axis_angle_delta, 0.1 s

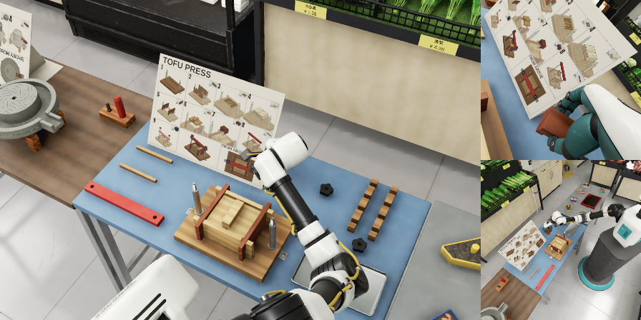R 518 -482 135, 2 4 -100, 91 -40 1, 34, tips 15 21 124, 23 70 125, 7 71 125, -10 41 57, -21 41 51. Base. Camera -233 -1 1228, 58 -29 -76, -50 -87 -4

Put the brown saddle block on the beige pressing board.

position: -1.8 5.4 1.5; rotation: 0.14 -0.07 -0.99 13.5; gripper: 2.0; thumb: 0.2 2.8 -0.8; index: -0.2 -1.4 -0.4; middle: -0.1 -1.4 -0.5; ring: -0.1 0.0 0.0; little: 0.1 0.0 0.0
